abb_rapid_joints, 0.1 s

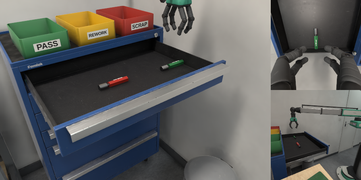R joints -19 268 268 0 -90 -26, 1010 332 1017, 0 -1 -100, 71 70 0, 48, tips 18 -32 146, 18 31 147, -18 31 147, -18 -31 147. Torso joints 933. Camera 128 335 1265, 84 16 -52, 17 -98 -3
MoveAbsJ [-19.2,267.7,267.7,-0.4,-89.9,-25.6], vmax, fine, tool0;
g_MoveTo 47.7;
Set_thumb [18.4,-32.3,146.3];
Set_index [18.4,31.4,146.8];
Set_middle [-18.4,31.4,146.8];
Set_ring [-18.4,-31.4,146.8];
Set_torso [933.1];

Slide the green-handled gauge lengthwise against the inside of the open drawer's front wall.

g_MoveTo 47.9;
Set_thumb [18.4,-32.8,146.6];
Set_index [18.4,31.8,146.9];
Set_middle [-18.4,31.8,146.9];
Set_ring [-18.4,-31.8,146.9];
Set_torso [912.6];
